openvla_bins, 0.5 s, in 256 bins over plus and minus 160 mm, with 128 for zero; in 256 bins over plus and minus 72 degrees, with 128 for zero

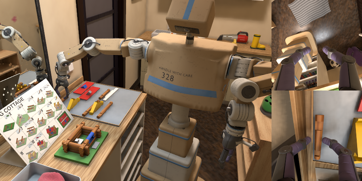R -514 42 1553, -18 84 52, 93 32 -20, 26, tips 0 -22 146, 0 21 146. L 340 273 849, -3 88 48, -68 33 -65, 29, tips 0 23 146, 0 -22 147. Base. Camera 841, 3 -88 -48

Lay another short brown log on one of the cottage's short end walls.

129 129 127 128 128 128 54 128 128 128 128 128 128 128 128 128 128 128 128 58 128 128 128 128 128 128 128 128 128
